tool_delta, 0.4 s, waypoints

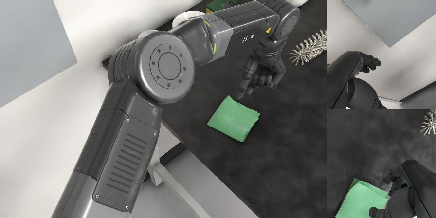R 153 637 512, -38 84 -39, 57 54 62, 25, tips 15 19 125, 15 74 126, 7 43 74, -10 40 66, -22 40 58. L -498 500 184, 0 100 0, 64 0 -77, 96, tips 15 12 123, 21 -106 124, 4 -106 125, -13 -107 122, -28 -104 102. Camera 1605, -6 80 59, 100 7 0

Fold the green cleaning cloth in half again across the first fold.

R510429524447497491501t500499500i499500500m500500500r500500500l501499502 L499499500
